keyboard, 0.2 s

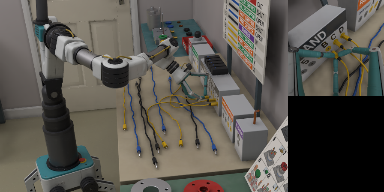R 235 842 1599, 69 66 -31, -72 57 -38, 12, tips 0 -10 165, 12 6 166, -12 6 166. Base. Camera 877, -3 45 89, 100 6 0

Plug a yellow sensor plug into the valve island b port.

> d6 w1 k1 q1 x12 thumb 0 1 -1 index -4 -2 -2 middle 2 -2 -1
